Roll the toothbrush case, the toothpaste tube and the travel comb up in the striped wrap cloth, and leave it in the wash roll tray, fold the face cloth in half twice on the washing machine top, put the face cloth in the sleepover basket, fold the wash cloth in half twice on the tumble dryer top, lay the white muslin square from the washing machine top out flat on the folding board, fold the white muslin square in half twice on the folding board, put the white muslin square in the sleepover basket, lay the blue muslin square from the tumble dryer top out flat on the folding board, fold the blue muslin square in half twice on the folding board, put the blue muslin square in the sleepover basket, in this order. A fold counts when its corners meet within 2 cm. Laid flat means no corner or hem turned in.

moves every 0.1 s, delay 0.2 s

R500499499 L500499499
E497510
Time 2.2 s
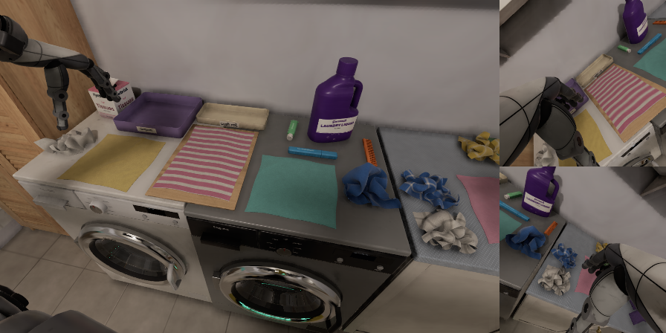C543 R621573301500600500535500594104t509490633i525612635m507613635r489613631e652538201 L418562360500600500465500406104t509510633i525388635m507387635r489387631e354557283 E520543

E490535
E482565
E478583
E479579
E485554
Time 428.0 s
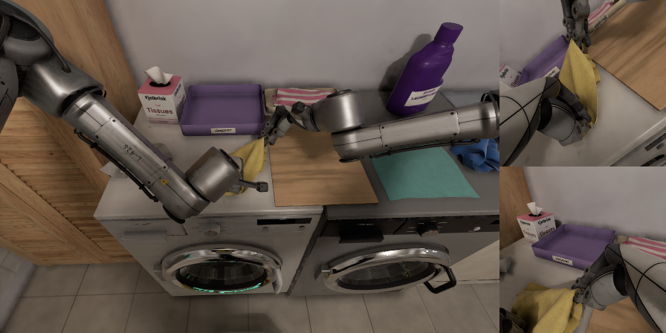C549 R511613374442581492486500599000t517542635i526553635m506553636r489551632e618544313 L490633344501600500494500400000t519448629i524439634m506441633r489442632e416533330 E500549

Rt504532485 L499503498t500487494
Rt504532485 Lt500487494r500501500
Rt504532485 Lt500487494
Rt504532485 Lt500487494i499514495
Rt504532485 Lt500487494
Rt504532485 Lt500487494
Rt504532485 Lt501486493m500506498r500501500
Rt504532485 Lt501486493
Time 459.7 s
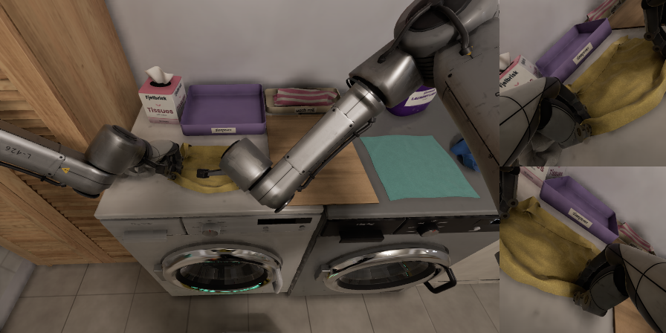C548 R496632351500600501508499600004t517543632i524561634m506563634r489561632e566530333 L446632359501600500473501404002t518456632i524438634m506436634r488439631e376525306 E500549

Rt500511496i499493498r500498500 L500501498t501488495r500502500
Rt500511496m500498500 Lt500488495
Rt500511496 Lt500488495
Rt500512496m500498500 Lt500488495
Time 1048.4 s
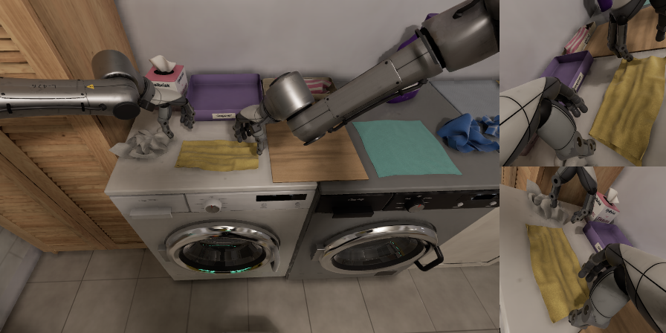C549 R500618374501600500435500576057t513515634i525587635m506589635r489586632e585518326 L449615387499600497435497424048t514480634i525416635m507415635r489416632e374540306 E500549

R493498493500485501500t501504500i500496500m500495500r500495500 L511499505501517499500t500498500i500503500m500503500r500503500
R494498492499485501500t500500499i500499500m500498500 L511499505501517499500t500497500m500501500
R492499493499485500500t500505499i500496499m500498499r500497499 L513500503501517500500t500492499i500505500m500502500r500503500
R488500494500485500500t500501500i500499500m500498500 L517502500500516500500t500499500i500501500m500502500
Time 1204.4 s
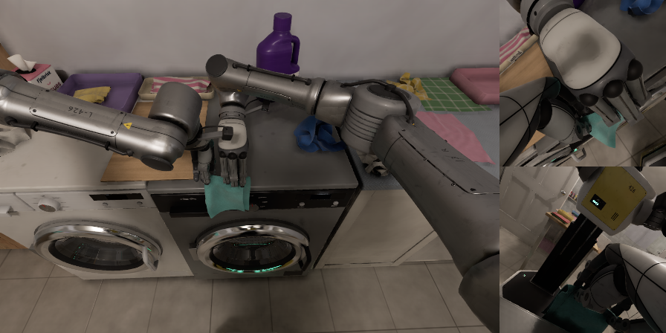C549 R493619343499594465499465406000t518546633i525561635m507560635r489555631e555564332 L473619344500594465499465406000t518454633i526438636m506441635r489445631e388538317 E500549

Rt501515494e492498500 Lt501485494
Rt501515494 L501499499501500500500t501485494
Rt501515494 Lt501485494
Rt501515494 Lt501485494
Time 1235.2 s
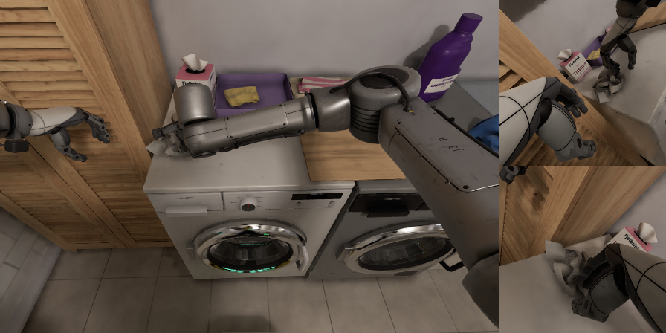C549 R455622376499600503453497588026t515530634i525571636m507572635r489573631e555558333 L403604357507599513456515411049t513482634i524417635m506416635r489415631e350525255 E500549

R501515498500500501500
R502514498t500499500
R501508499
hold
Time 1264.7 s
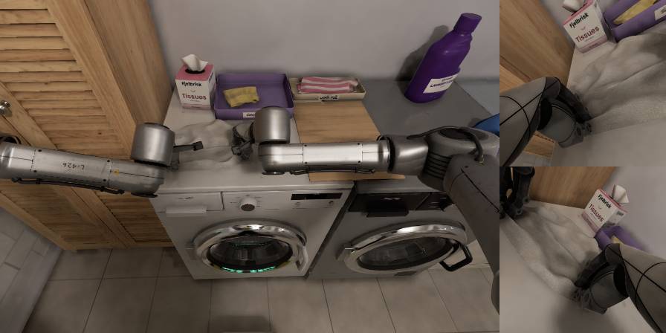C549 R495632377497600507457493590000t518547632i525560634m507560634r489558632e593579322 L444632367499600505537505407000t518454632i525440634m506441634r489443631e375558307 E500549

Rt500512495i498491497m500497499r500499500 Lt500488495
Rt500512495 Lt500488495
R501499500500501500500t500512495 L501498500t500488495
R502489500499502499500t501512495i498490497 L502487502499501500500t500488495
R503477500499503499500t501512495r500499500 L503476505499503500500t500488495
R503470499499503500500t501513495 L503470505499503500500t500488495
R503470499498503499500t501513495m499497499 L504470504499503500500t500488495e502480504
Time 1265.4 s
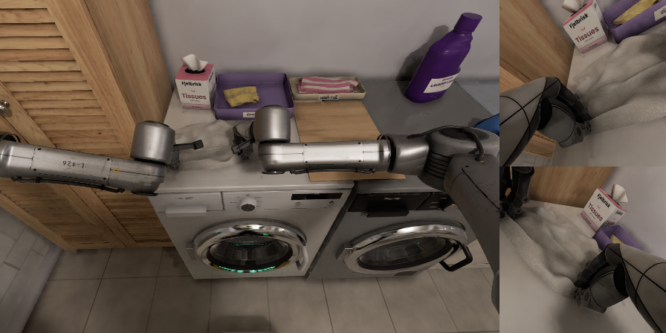C549 R496631377498600506458494591000t518547632i525560635m507559634r489557632e593577322 L445630367499600505536505407000t518454632i525440634m506441634r489443631e375557307 E500549

R504471501498503499500t501513495e500478506 L504472505499503501500t500489495e502480503
R506472501499503499500t501513495i499489496 L504472507499503500500t500489495e502481503
R507471501499503500500t501514495r500499500 L505471507499503500500t500489495
R506473500499503500500t501514494i498489496 L506473506499503500500t500489496
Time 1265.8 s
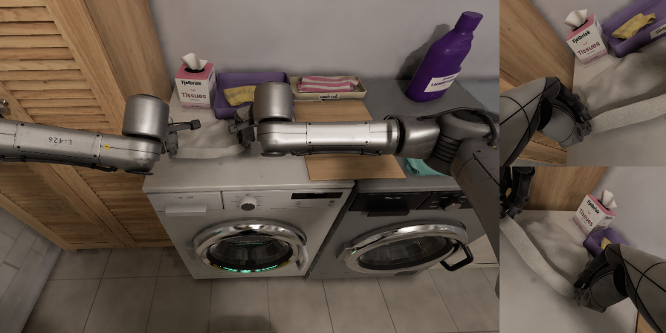C549 R497618377499600504462496592000t518547632i524560635m506558634r489556632e593569324 L446618369499600503532503405000t518454631i525440634m506441634r489443631e375548308 E500549

R506472501499503499500t501514494m500497499 L507473506499504500500t500489496
R507472501499503499500t501514494 L507472506499504500500t500488496
R507472501499503500500t501514494 L506472506499503500500t500488495r500501500
R507472501499503500500t501514494 L506472506500503499500t500488495i498509497m500503499
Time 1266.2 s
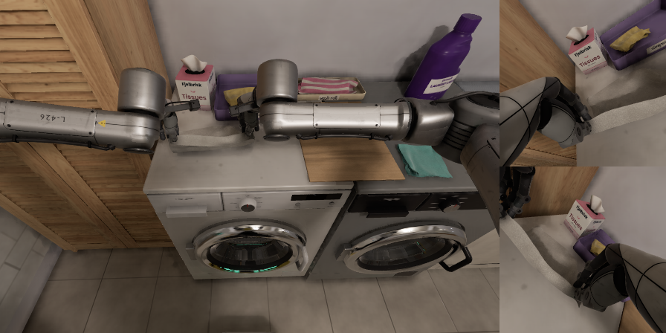C549 R500608378499600503466497594000t518547632i525560635m506558634r489555632e594563325 L448608372499600502527502404000t518454632i525440634m506441634r489443631e376542308 E500549

R507471501499503499500t501514494 L506472506500503499500t500488495e504482501
R507472500499503499500t501514494e500479502 L505472506499503500500t500488495e505484502
R506472500499503499500t501514494 L506471506499503500500t501488495e507484503
R507471499499503500500t501514494 L507471505499503500500t501488495e507484503
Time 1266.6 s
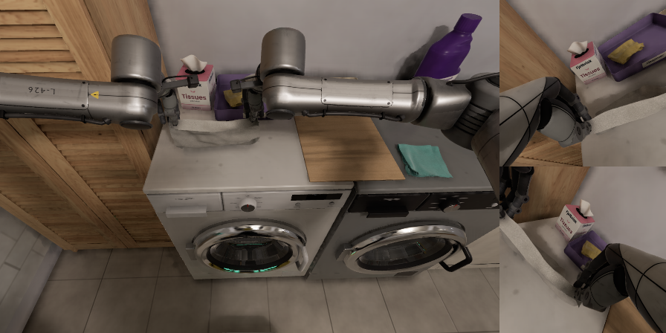C549 R502596379500600501471499596000t518547633i525560635m506558634r489555632e595555326 L451596375500600501522501403000t518453632i524440634m507441634r489443631e377535308 E500549

R508472498498502500500t501514494 L507472502499502500500t501488495e507486503
R509472498498502499500t501514494 L508472500499502500500t501488495
R509472498t501514494 L509471500498502500500t501488495
R509473498498502500500t501514494 L509472500498502500500t501488495
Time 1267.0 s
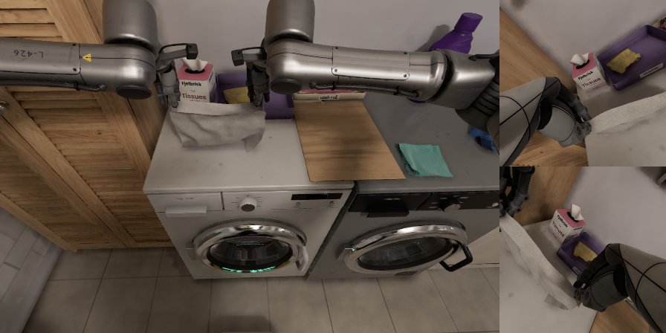C549 R505584379500600499474501597000t518547633i525560635m506558634r489555632e597546326 L453584378500600499519499402000t518454632i524440634m507442634r489443631e379528309 E500549

R508472498498502500500t501514494 L509471501t501488495
R509472498t501514494 L508471501499501500500t501488495
R509472498499501499500t501514494 L508471500498502500500t501488495
R508476497499502499500t501514494 L508476500t501488495
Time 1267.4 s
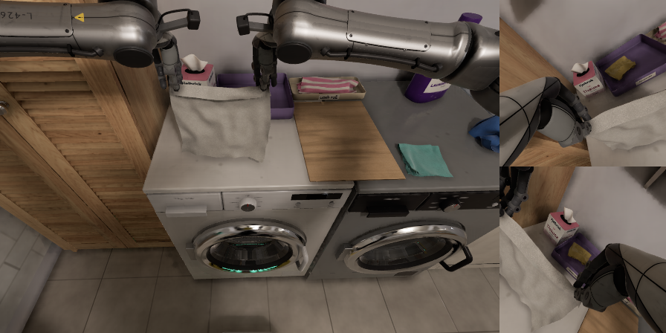C549 R509573378501600497477503597000t518547632i525560635m506558634r489555632e598539325 L456573378500600497516497401000t518454632i524440634m507442634r489443631e382522310 E500549

R504486498499501500500t501514494 L505486499t501488495
R501496499t501514494 Lt501488495
Rt501514494 Lt501488495
Rt501514494 Lt501488495
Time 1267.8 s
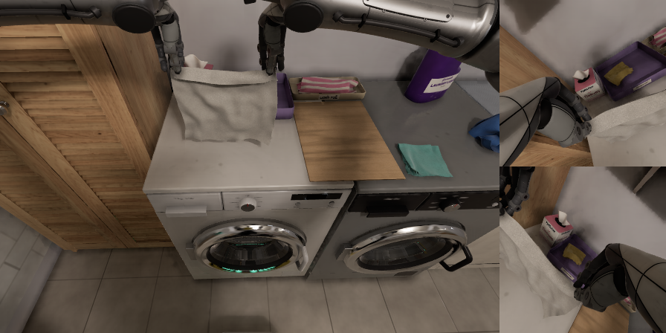C549 R511564378501600496479505598000t518547632i525560635m506558634r489555632e598534324 L459563379500600495514495401000t518454632i524440634m507442634r489443631e384518311 E500549

Rt501514494 Lt501488495
Rt501514494 Lt501488495
R501499498t501514494 Lt501488495
Rt501514494 Lt501488495
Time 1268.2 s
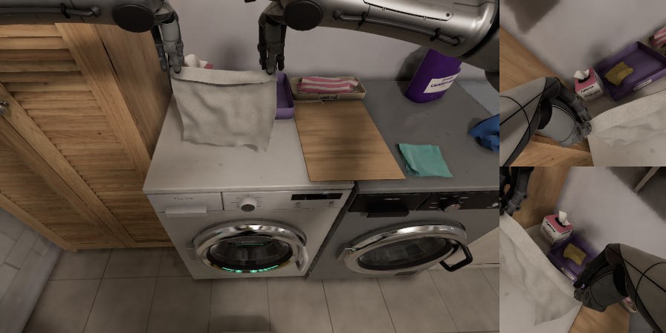C549 R511564378501600495479505598000t518547632i525560635m506558634r489555632e598534324 L459563378500600495514495401000t518454632i524440634m507442634r489443631e385518310 E500549

Rt501514494 Lt501488495
Rt501514494 Lt501488495
Rt501514494 Lt501488495
R500499498t501514494 Lt501488495
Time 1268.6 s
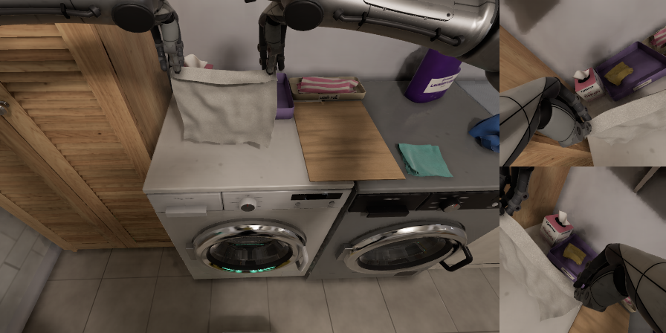C549 R511564378501600495479505598000t518547632i525560635m506558634r489555632e598534324 L459563379500600495514495401000t518454632i524440634m507442634r489443631e384518310 E500549

Rt501514494 Lt501488495
Rt501514494 Lt501488495
Rt501514494 Lt501488495
Rt501514494 Lt501488495
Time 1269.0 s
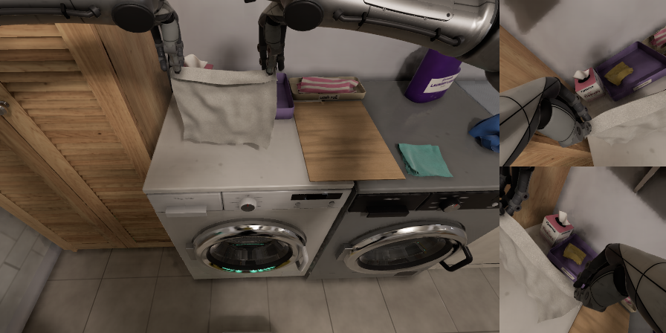C549 R511564377501600495479505598000t518547632i525560635m506558634r489555632e598534324 L459563378500600495514495401000t518454632i524440634m507442634r489443631e385518310 E500549

Rt501514494 Lt501488495
Rt501514494 Lt501488495 B500495500
Rt501514494 Lt501488495 B500485500
Rt501514494 L503499499500500500500t501488495 B501473500
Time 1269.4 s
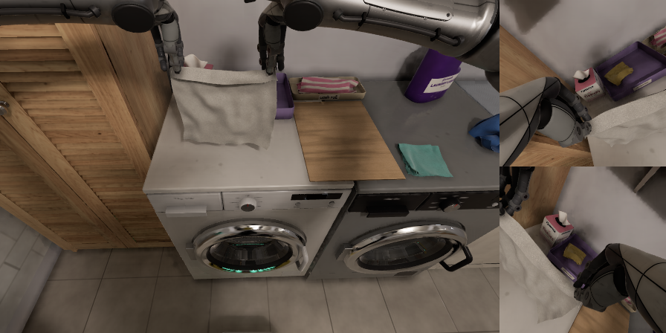C549 R511564377501600495479505598000t518547632i525560635m506558634r489555632e598534324 L459563378500600495514495401000t518454632i524440634m507442634r489443631e385518310 E500549

Rt501514494 Lt501488495 B501462499
Rt501514494 Lt501488495 B501452499
Rt501514494 Lt501488495 B502444499
Rt501514494 L500499498t501488495 B502438499
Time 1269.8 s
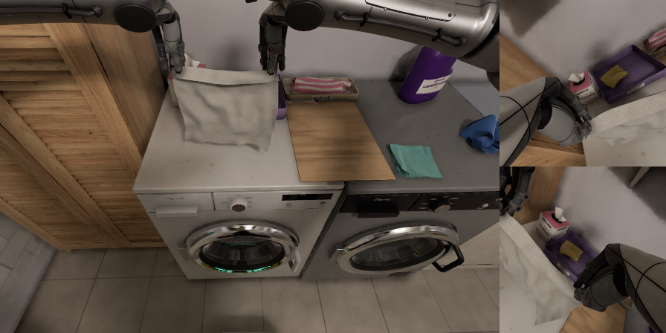C549 R512563378502600495479505598000t518547632i525560635m506558634r489555632e600534324 L460563379501600495514495401000t518454632i524440634m507442634r489443631e387518311 E500549

Rt501514494 Lt501488495 B502434499
Rt501514494 Lt501488495 B502433499
Rt501514494 Lt501488495 B502434499
Rt501514494 Lt501488495 B501436499
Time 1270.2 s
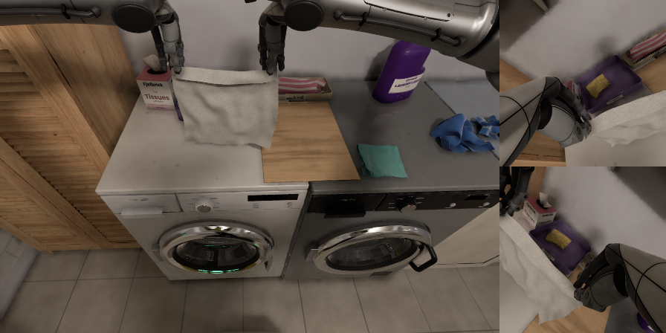C549 R511564377501600495479505598000t518547632i525560635m506558634r489555632e599534324 L459564379500600495514495401000t518454632i524440635m507442634r489443631e385518310 E500549

Rt501514494 Lt501488495 B501441499
Rt501514494 Lt501488495 B501448499
Rt501514494 Lt501488495 B501458499
Rt501514494 Lt501488495 B501468499
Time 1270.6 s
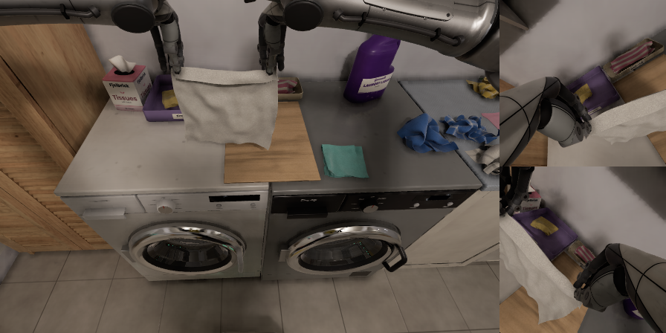C549 R511564377501600495479505598000t518547632i525560635m506558634r489555632e598534324 L459563378500600495514495401000t518454632i524440634m507442634r489443631e384518310 E500549

Rt501514494 Lt501488495 B501480499
Rt501514494 Lt501488495 B500491500
Rt501514494 Lt501488495
Rt501514494 Lt501488495
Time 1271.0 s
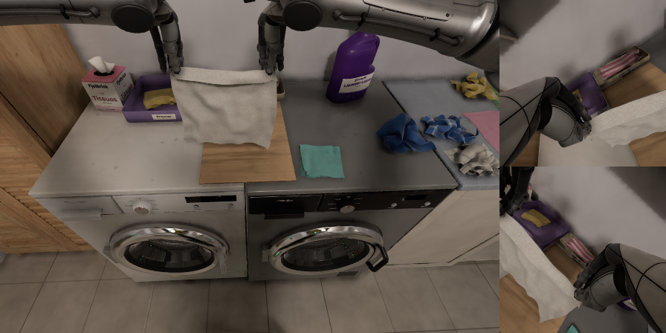C549 R511564377501600495479505598000t518547632i525560635m506558634r489555632e597534324 L459563379500600495514495401000t518454632i524440634m507442634r489443631e383518310 E500549

Rt501514494 Lt501488495
Rt501514494 Lt501488495
Rt501514494 Lt501488495
Rt501514494 Lt501488495
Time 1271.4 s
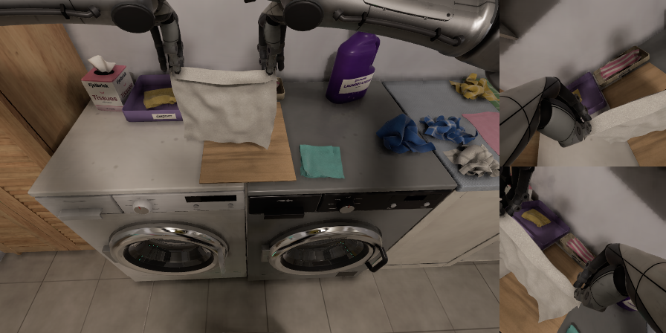C549 R511563377501600495479505598000t518547632i525560635m506558634r489555632e599534324 L459563379501600495514495401000t518454632i524440634m507442634r489443631e385518311 E500549

Rt501514494 Lt501488495
Rt501514494 Lt501488495
Rt501514494 Lt501488495
Rt501514494 Lt501488495
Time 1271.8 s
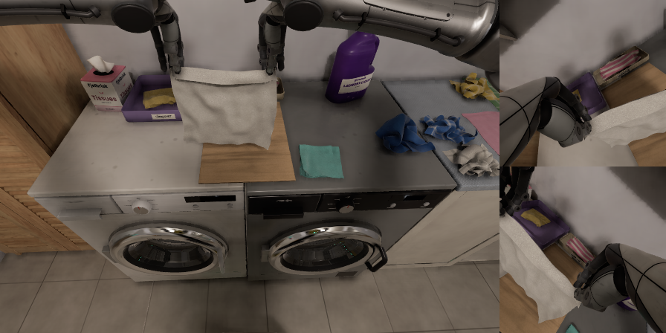C549 R511564377501600495479505598000t518547632i525560635m506558634r489555632e598534324 L459563379500600495514495401000t518454632i524440635m507442634r489443631e384518310 E500549

Rt501514494 Lt501488495
Rt501514494 Lt501488495
Rt501514494 Lt501488495
Rt501514494 Lt501488495
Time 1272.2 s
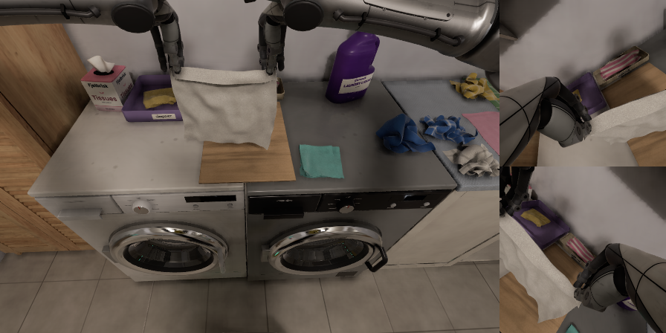C549 R511564377501600495479505598000t518547632i525560635m506558634r489555632e598534324 L459563379500600495514495401000t518454632i524440635m507442634r489443631e384518310 E500549

Rt501514494 Lt501488495
Rt501514494 Lt501488495
R502500506501500500500t501514494 L502500505501500500500t501488495
R505501518503500501500t501514494 L505501517503500500500t501488495
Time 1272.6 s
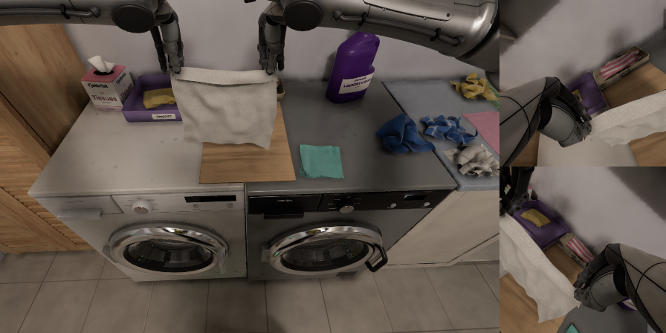C549 R511564377501600495479505598000t518547632i525560635m506558634r489555632e598534324 L459563379500600495514495401000t518454632i524440634m507442634r489443631e384518310 E500549

R507502528504501501500t501514494 L507503527504500501500t501488495
R507503531504501501500t501514494 L508503531504501501500t501488495
R507503531504500501500t501514494 L508502530504501500500t501488495
R507503529505500501500t501514494 L507502529505500500500t501488495
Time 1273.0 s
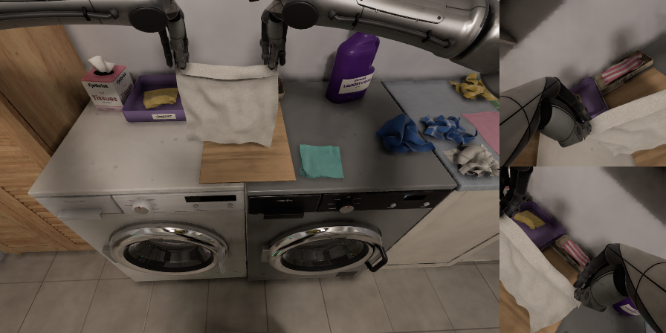C549 R513564386500600499479501598000t518547633i525560635m506558634r489555632e598535325 L461564387500600498514498401000t518454632i524440634m507442634r489444631e388520314 E500549

R507502529505501501500t501514494 L507502529506500501500t501488495
R507502529505501501500t501514494 L507502529505500501500t501488495e518506512
R507502530505500501500t501514494 L506502529505500500500t501488495e517506511
R507502530505500501500t501514494 L507502529505501500500t501488495e519508512
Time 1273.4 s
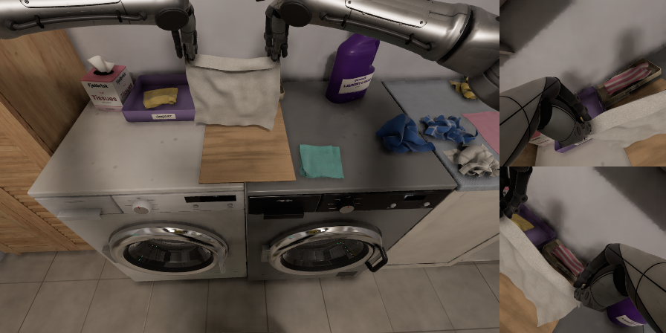C549 R516566400499600504480496598000t518547633i525560635m506558634r489555632e596538326 L464566400499600504513504401000t518454632i524440634m507442634r489444631e394523319 E500549

R507502530505501501500t501514494 L507503529505501500500t501488495e519511512
R507502530505501501500t501514494 L507502529505500500500t501488495e521510512
R507502530506501501500t501514494 L507502530506500501500t501488495e523509512
R507502530506500501500t501514494 L507502530506500501500t501488495
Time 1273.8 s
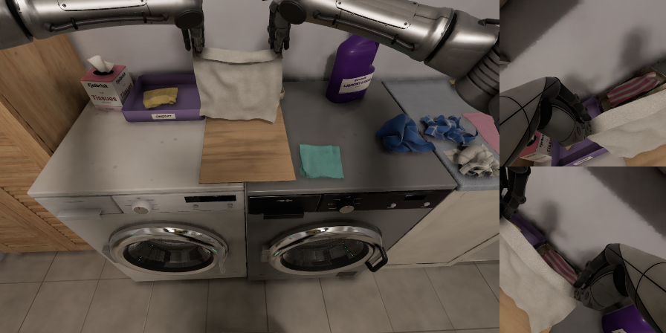C549 R519567413498600510481490598000t518547633i525560635m506558634r489555632e592540327 L467567413499600509513509401000t518454632i524440634m507442634r489444631e401525323 E500549

R507502530505500501500t501514494 L507502529505501500500t501488495
R507502530505501501500t501514494 L507503529505501500500t501488495
R506502530505501501500t501514494e482503505 L507502530506500500500t501488495
R507501530505501501500t501514494e479501506 L506502530506500501500t501488495
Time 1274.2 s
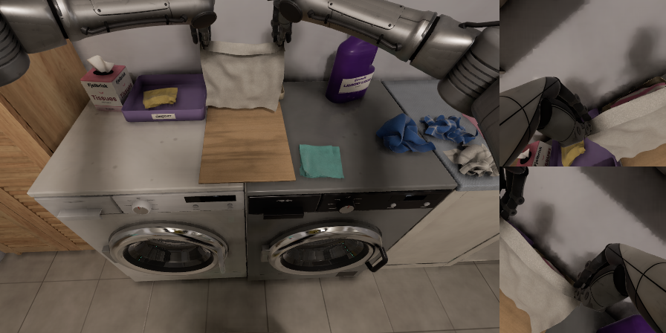C549 R521568427497599516481484597000t518547633i525560635m506558634r489555632e588542329 L469568427498599515512515402000t518454632i524440634m507442634r489444631e410528327 E500549

R505500523505500501500t501514494 L505501522t501488495
R502499510t501514494 L503499510503500500500t501488495
Rt501514494 Lt501488495
Rt501514494 Lt501488495
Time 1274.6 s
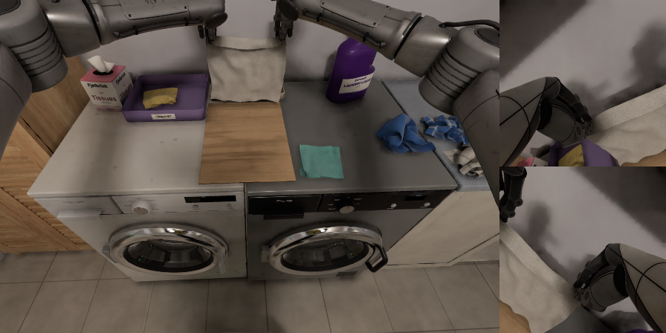C549 R524570438496598521482479596000t518547633i525560635m506558634r489555632e581542330 L472570438497598520512520403000t518454632i524440634m507442634r489444631e420532330 E500549

Rt501514494 Lt501488495
Rt501514494 Lt501488495
Rt501514494 Lt501488495
R500499499t501514494 Lt501488495
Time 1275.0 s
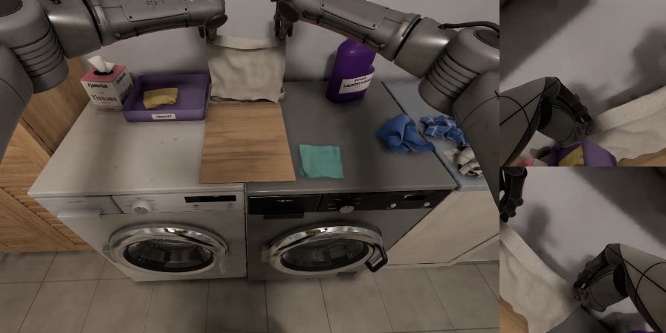C549 R524569438496597522482478596000t518547633i525560635m506558634r489555632e581543331 L472569438497598522512522403000t518454632i524440634m507442634r489444631e421532331 E500549

Rt501514494 L500499499t501488495
Rt501514494 Lt501488495
Rt501514494 Lt501488495
Rt501514494 Lt501488495
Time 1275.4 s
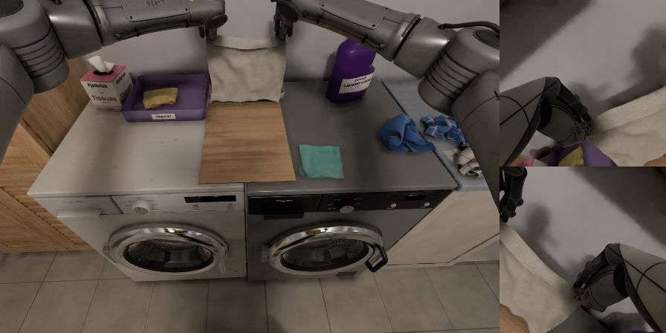C549 R524569439496597522482478596000t518547633i525560635m506558634r489555632e581543331 L472570438498598522512522403000t518454632i524440634m507442634r489444631e421532331 E500549

Rt501514494 Lt501488495
Rt501514494 L500499498t501488495
R500505497499501500500t501514494 L500504496t501488495
R500511494t501514494 L499510493499500500500t501488495
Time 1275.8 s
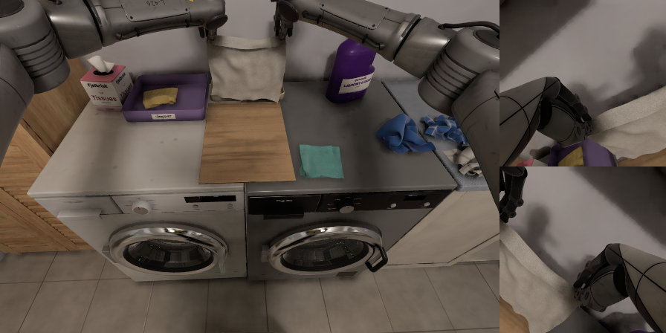C549 R524569439496597522482478596000t518547633i525560635m506558634r489555632e581543331 L472570439498598522512522403000t518454632i524440634m507442634r489444631e421532331 E500549

R500515493499500500500t501514494 L499515492t501488495
R501516492499500499500t501514494 L499515493498500500500t501488495
R500513490498500499500t501514494 L499513490t501488495
R500511487497500500500t501514494 L500510487498500499500t501488495
